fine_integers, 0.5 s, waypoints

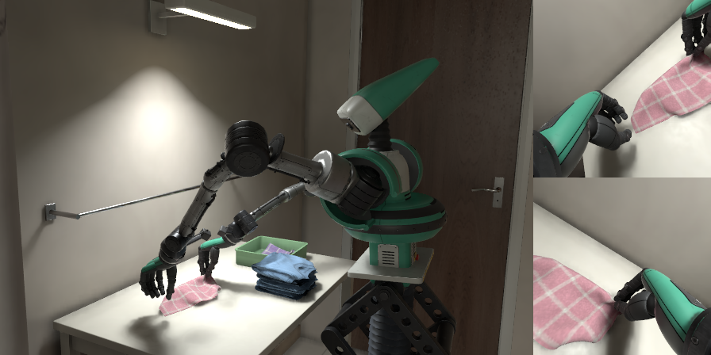R 564 51 864, 12 15 -98, 99 -5 11, 0, tips 16 41 124, 22 51 126, 7 50 126, -12 47 122, -28 49 109. L 543 297 888, 1 -9 -100, -96 27 -3, 20, tips 15 -30 124, 21 -64 126, 4 -65 125, -12 -65 121, -28 -67 109. Base. Camera -242 1321 1414, 42 -90 -15, -91 -42 1
56420,5145,86374,-22441,-21439,-2889,0,1606,4096,12406,2198,5140,12598,680,4976,12585,-1228,4685,12180,-2788,4866,10915,54323,29662,88778,18616,-24662,1161,1974,1471,-2975,12430,2074,-6412,12553,376,-6486,12540,-1227,-6494,12150,-2776,-6722,10927,0,0,0

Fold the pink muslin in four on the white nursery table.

56404,5097,86405,-22438,-21434,-2892,0,2041,7851,10225,1867,2914,11446,484,3794,11944,-1227,4706,12177,-2791,4939,10913,54968,27382,85486,17988,-25075,691,2064,1522,-2921,12504,2072,-6458,12562,380,-6499,12585,-1229,-6487,12153,-2781,-6704,10925,-20,-71,-2
